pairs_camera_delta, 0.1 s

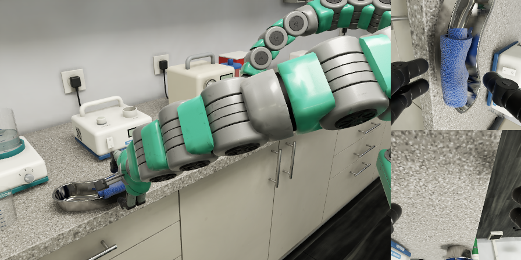R 112 -2 1020, -36 93 6, 64 29 -71, 110, tips 0 -64 145, 12 63 147, -12 63 146. L -168 120 708, -45 35 82, -40 -90 17, 54, tips 0 36 146, 12 -35 147, -12 -35 147. Camera 473, -2 -91 -41

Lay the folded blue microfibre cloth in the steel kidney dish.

R: position x=+0 y=+0 z=+0 thumb thumb_x=+0 thumb_y=+0 thumb_z=+0 middle middle_x=+0 middle_y=+0 middle_z=+0 | L: position x=+0 y=-6 z=-20 rotation rx=-0.2 ry=+1.1 rz=+0.0 grip=+1 thumb thumb_x=+0 thumb_y=+1 thumb_z=+0 index index_x=+0 index_y=-1 index_z=+0 middle middle_x=+0 middle_y=-1 middle_z=+0
